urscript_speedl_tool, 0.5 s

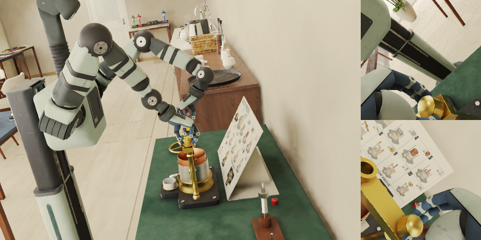R -52 497 1132, 0 100 0, 100 0 7, 27, tips 13 19 105, 20 58 106, 5 58 105, -9 36 47. L -50 499 1333, 0 100 0, 99 0 12, 27, tips 13 -18 105, 20 -57 106, 5 -58 106, -9 -37 47. Base. Camera 759, -5 34 94, 99 15 0

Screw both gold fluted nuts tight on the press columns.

speedl(in_tool([0.001, 0.000, 0.000, -0.01, 0.00, -1.85]), a=5) # right
rq_move(120) # right
set_thumb([0.001, -0.008, 0.000]) # right
set_index([0.000, 0.017, -0.001]) # right
set_middle([0.002, 0.013, 0.000]) # right
set_ring([0.000, -0.005, 0.015]) # right
speedl(in_tool([0.000, 0.000, 0.001, 0.00, 0.00, -1.92]), a=5) # left
rq_move(118) # left
set_thumb([0.000, 0.012, 0.000]) # left
set_index([0.001, -0.018, -0.003]) # left
set_middle([0.000, -0.013, 0.000]) # left
set_ring([0.000, 0.005, 0.015]) # left
set_base([0.000, 0.000, 0.000])
